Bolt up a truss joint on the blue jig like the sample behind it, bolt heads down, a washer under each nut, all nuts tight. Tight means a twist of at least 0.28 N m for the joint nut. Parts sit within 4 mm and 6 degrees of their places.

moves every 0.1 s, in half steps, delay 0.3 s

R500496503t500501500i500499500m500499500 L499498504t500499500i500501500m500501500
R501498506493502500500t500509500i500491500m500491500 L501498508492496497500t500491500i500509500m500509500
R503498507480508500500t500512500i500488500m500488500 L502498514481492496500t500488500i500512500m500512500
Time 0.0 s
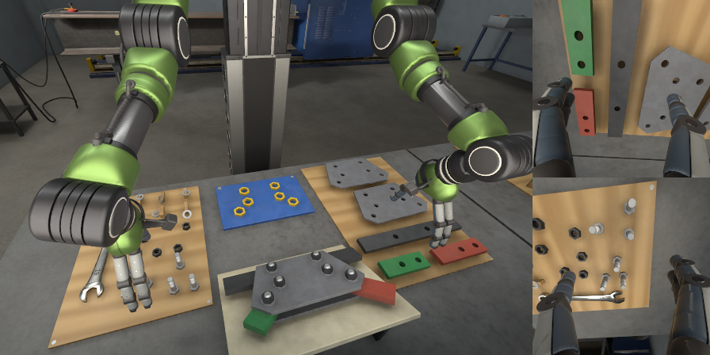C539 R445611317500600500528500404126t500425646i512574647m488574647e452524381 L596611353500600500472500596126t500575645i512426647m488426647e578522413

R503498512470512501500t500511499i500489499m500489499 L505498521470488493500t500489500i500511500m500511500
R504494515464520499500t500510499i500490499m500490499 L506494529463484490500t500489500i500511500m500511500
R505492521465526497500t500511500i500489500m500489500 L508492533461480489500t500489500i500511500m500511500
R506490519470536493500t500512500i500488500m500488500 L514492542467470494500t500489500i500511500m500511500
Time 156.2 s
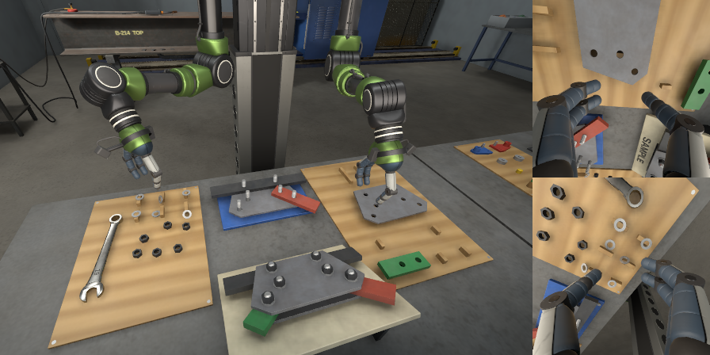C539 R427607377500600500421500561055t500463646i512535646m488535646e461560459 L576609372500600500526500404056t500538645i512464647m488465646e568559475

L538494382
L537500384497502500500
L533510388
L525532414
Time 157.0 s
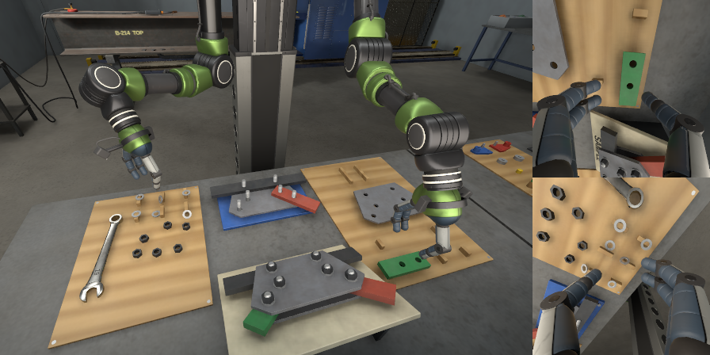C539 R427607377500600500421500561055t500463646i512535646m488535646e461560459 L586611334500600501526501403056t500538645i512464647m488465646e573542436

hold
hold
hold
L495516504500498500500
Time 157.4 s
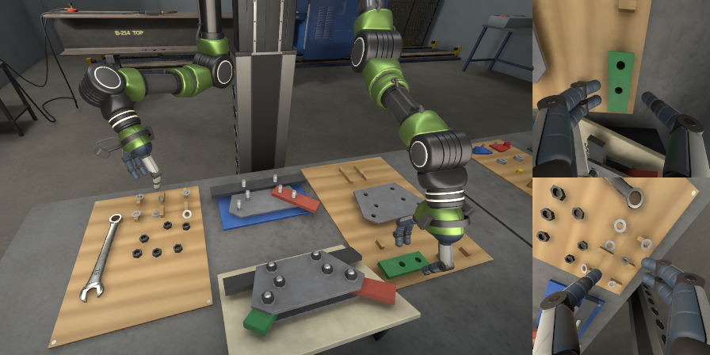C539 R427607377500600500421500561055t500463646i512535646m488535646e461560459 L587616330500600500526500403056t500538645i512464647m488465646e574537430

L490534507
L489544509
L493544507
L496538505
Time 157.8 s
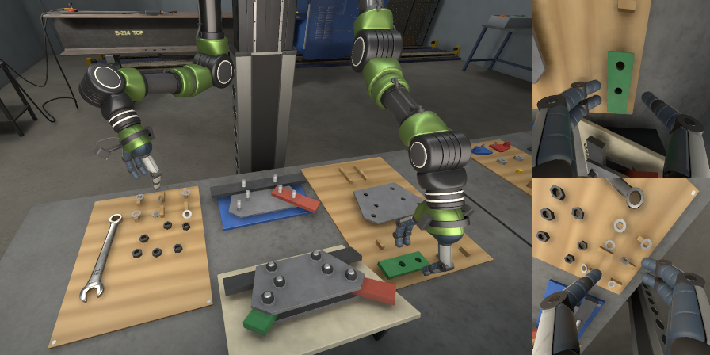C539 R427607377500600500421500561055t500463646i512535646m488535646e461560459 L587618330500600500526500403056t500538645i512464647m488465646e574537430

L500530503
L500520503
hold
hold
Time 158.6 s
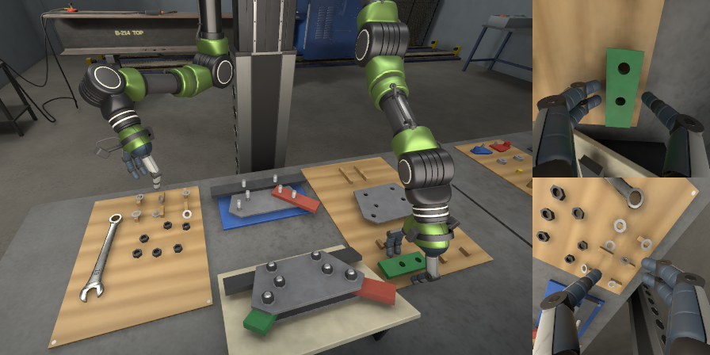C539 R427607377500600500421500561055t500463646i512535646m488535646e461560459 L586627331500600500526500404056t500538645i512464647m488465646e574532425

hold
Lt500495500i500505500m500505500
Lt500494500i500505500m500505500
Lt500494500i500505500m500505500
Lt500495500i500505500m500505500
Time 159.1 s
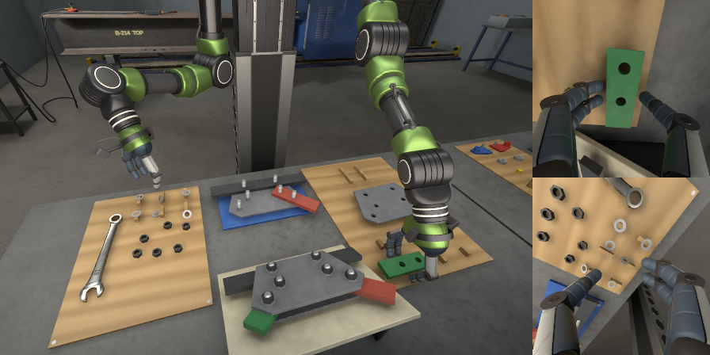C539 R427607377500600500421500561055t500463646i512535646m488535646e461560459 L586627331500600500526500404049t500533646i512468647m488468647e574532425

Lt500494500i500505500m500505500
Lt500499500i500505500m500501500
Lt500482494i500514496m500514496
Lt500465482i500527489m500528489
L500492503t500454470i500537482m500538482
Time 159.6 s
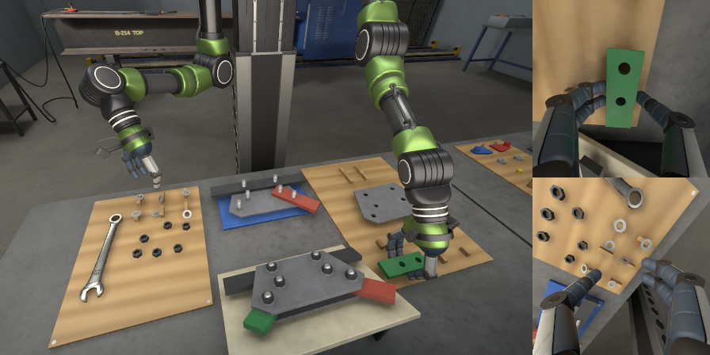C539 R427607377500600500421500561055t500463646i512535646m488535646e461560459 L586627331500600500526500404037t500527646i512473647m488473647e574532425

L500484503t500456472
L500472503i500539481m500539481
L500460503t500458474
L500444503
L500426507500498500500
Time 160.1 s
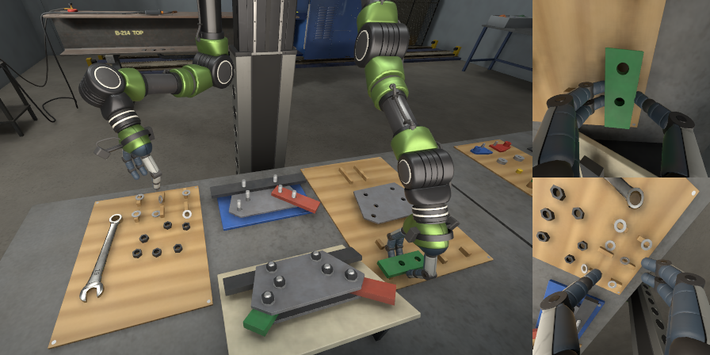C539 R427607377500600500421500561055t500463646i512535646m488535646e461560459 L586626331500600500526500404033t500523644i512474647m488474646e573534426

L488424523500496500500
L467438553502492501500
L446462579502488501500
L431480596500484500500
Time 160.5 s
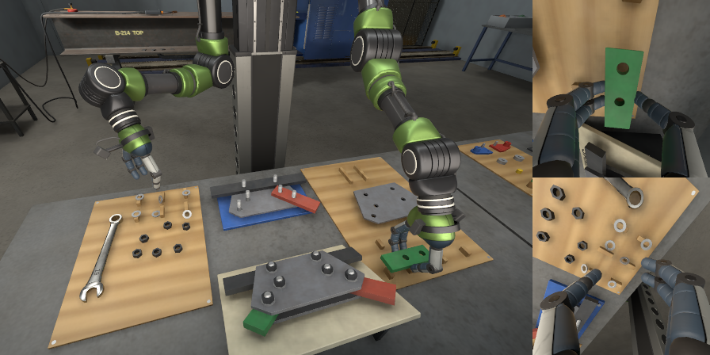C539 R427607377500600500421500561055t500463646i512535646m488535646e461560459 L586618331500600500527500404033t500524644i512474647m488474646e573539432

L425490604500482500500
L421496606500482500500
L420496605500482500500
L419498602502480501500
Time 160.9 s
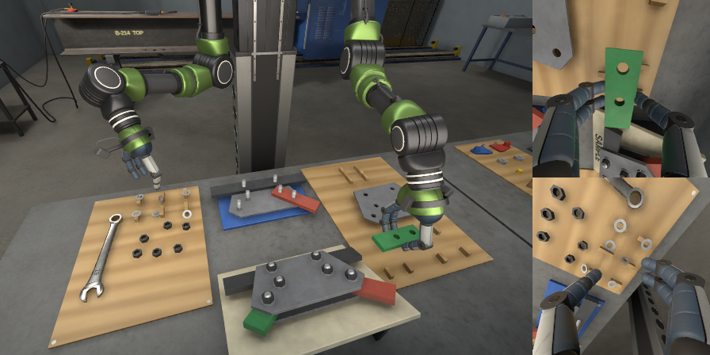C539 R427607377500600500421500561055t500463646i512535646m488535646e461560459 L577612342500600500533500406033t500524644i512474647m488474646e568549448

L411498596502478501500
L404496586502476501500
L393496573500474500500
L386496559500472500500
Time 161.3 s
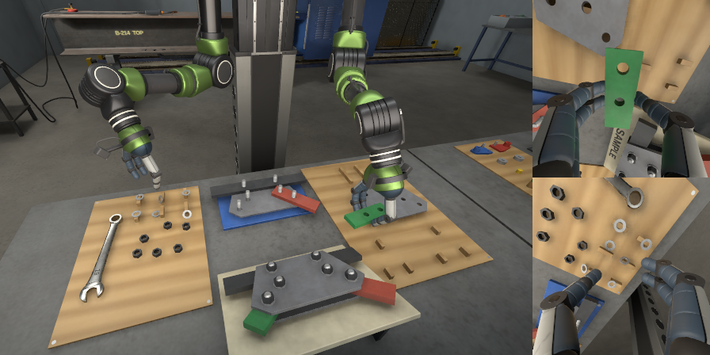C539 R427607377500600500421500561055t500463646i512535646m488535646e461560459 L564612359500600500543500410033t500524644i512474647m488474646e564556462

L378496543500472500500
L374496528500470500500
L372496517500470500500
L371496508500470500500
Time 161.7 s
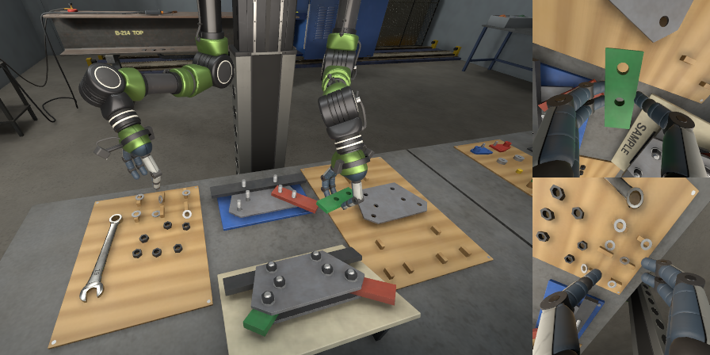C539 R427607377500600500421500561055t500463646i512535646m488535646e461560459 L550612369500600500554500416033t500524644i512474647m488474646e561557468

L371496508502470501500
L369494507502470501500
L370494510500468500500
L370492510500468500500
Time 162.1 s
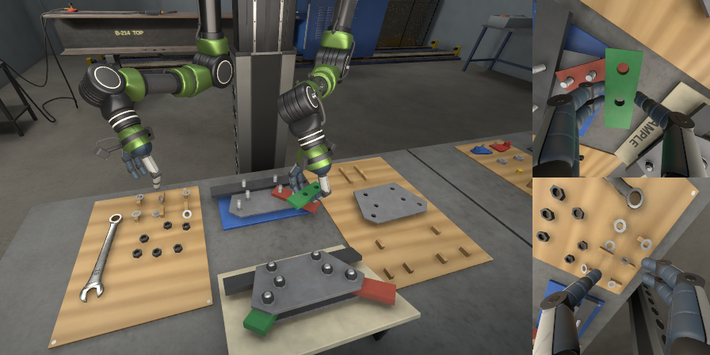C539 R427607377500600500421500561055t500463646i512535646m488535646e461560459 L529612372500600500567500425033t500524644i512474647m488474646e554555464

L370492510500470500500
L369492507500470500500
L388502505500474500500
L419518506499480502500t500458475
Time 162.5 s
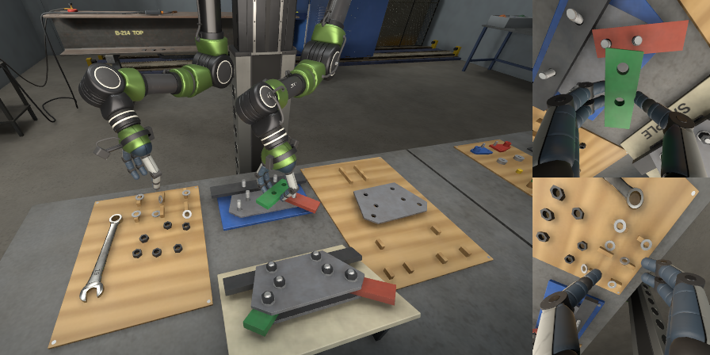C539 R427607377500600500421500561055t500463646i512535646m488535646e461560459 L509612373500600500578500438033t500524644i512474647m488474646e543550456

L457526506
L481520506
hold
hold
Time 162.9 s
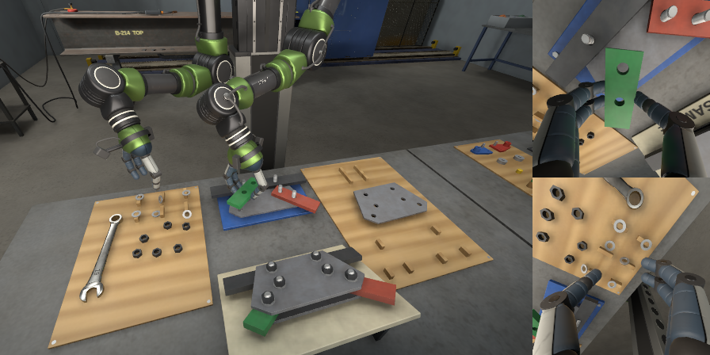C539 R426607377500600500421500561055t500463646i512535646m488535646e461560459 L490613373500600500587500450033t500524644i512474647m488474646e529540447

hold
hold
L502502501
L502506501
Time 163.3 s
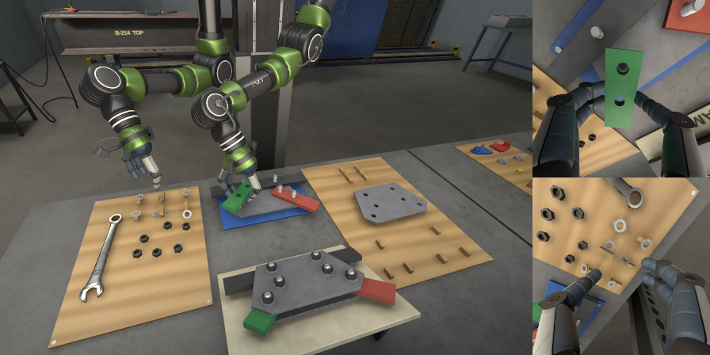C539 R427607377500600500421500561055t500463646i512535646m488535646e461560459 L487616374500600500588500452033t500524644i512474647m488474646e527538446

L502510501
L500508500
L499508502
L500508503
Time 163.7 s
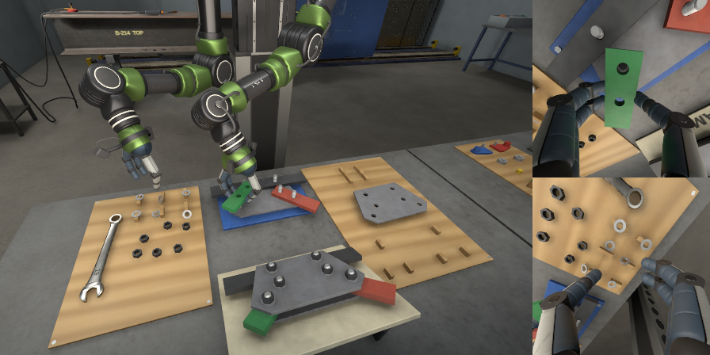C539 R427607377500600500421500561055t500463646i512535646m488535646e461560459 L487617373500600500588500452033t500524644i512474647m488474646e527538445

L502508504
L502510504
L503506502
hold
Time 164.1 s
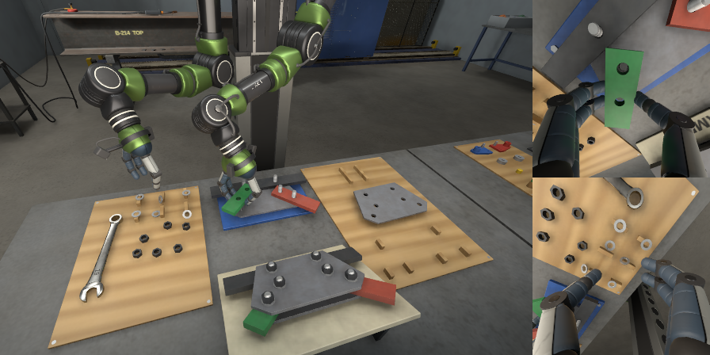C539 R427607377500600500421500561055t500463646i512535646m488535646e461560459 L487619373500600500588500452033t500524644i512474647m488474646e526536444

hold
Lt500459476i500540480m500540480
hold
hold
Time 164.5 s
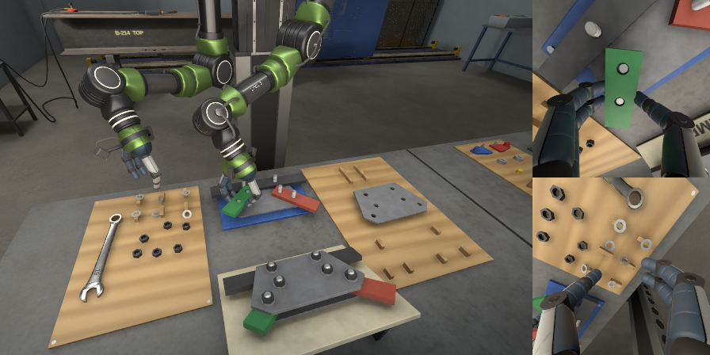C539 R427607377500600500421500561055t500463646i512535646m488535646e461560459 L487621373500600500588500452033t500524644i512474647m488474646e526536444

L502504504
L502510504
L502512504
L500512503
L500510503
L500510503
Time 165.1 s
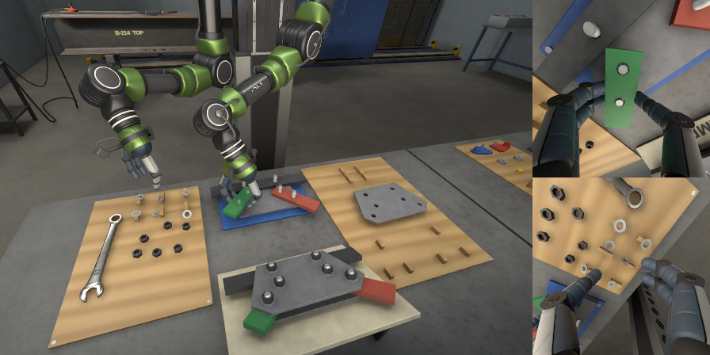C539 R427607377500600500421500561055t500463646i512535646m488535646e461560459 L488622373500600500588500452033t500524644i512474647m488474646e525536444

hold
hold
L502498501
hold
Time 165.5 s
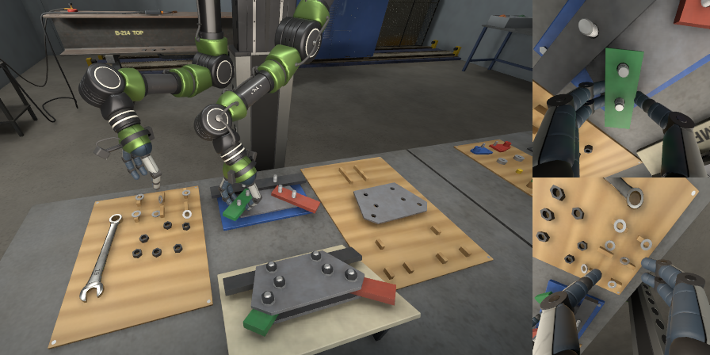C539 R427607377500600500421500561055t500463646i512535646m488535646e461560459 L487624373500600500588500452033t500524644i512474647m488474646e524534442

hold
hold
L502498504t500467485i500531487m500531487
Lt500488496i500511497m500511497
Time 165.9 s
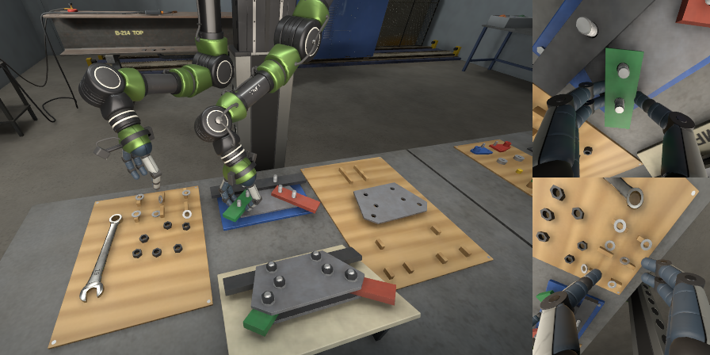C539 R427607377500600500421500561055t500463646i512535646m488535646e461560459 L487625373500600500588500452033t500524644i512474647m488474646e524533442

Lt500501500i500499500m500499500
Lt500501500i500498500m500498500
Lt500502500i500497500m500497500
Lt500503500i500496500m500496500
Lt500509500i500491500m500492500
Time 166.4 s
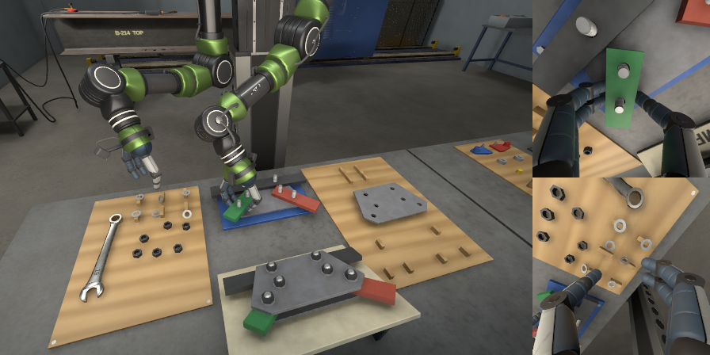C539 R427607377500600500421500561055t500463646i512535646m488535646e461560459 L487625373499600500588500452036t500526645i512473647m488473647e524533442

Li500493500m500494500
Lt500506501
Li500499500
R508498503 L502492501
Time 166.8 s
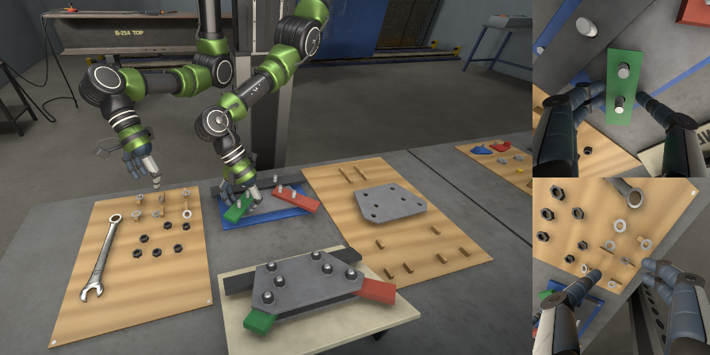C539 R427607377500600500421500561055t500463646i512535646m488535646e461560459 L488625373499600500588500452045t500531645i512468647m488468647e524533442

R543498502496494495500 L501464498499500502500
R583498501493490490500 L504430498495500504500
R616496500491484486500 L516404504489490509500
R632496501489482485500 L535394510482474512500
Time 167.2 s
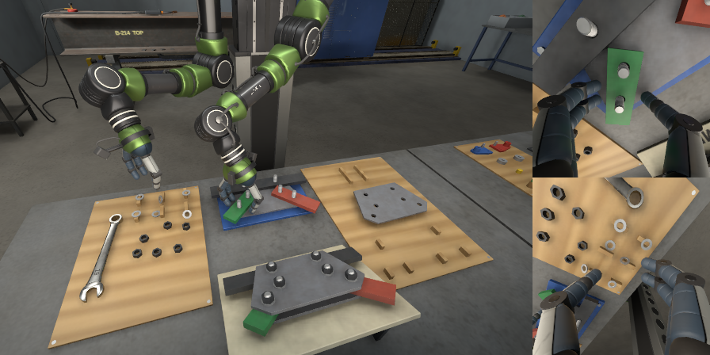C539 R428607377500600500421501561055t500463646i512535646m488535646e462560460 L487624373499600500588500452055t500537646i512465647m488465647e525534443

R636496502487482483500 L559414518477452515500
R641498503488482482500 L576442520474432519500
R639498499490482480500 L589472520475418521500
R638496496490482480500 L597488516477410525500
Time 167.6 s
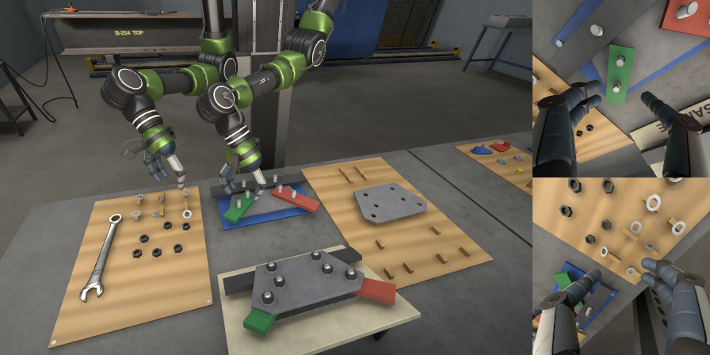C539 R445607376507600495416508554055t500463646i512535646m488535646e464560465 L490610373495600493591501459055t500537646i512465647m488465647e531542449

R640494497490482480500 L600496515480408528500
R643494497490482480500 L604498516482408529500
R643496499491482479500 L606500517485408531500
R645498501491482479500 L608500518485410534500
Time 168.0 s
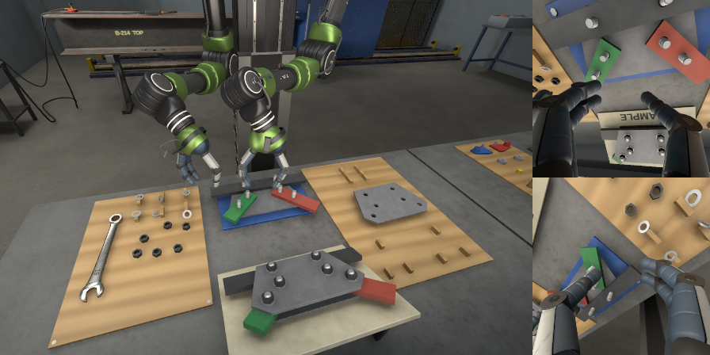C539 R467606376517598491413519545055t500463646i512535646m488535646e465559471 L503605375490596476599511501055t500537646i512465647m488465647e541550458

R645500503492482477500 L606500517486410537500
R644502502492482480500 L604500516486412539500
R642502501494482478500 L606500517491412540500
R642502498494482478500 L608500518494412543500
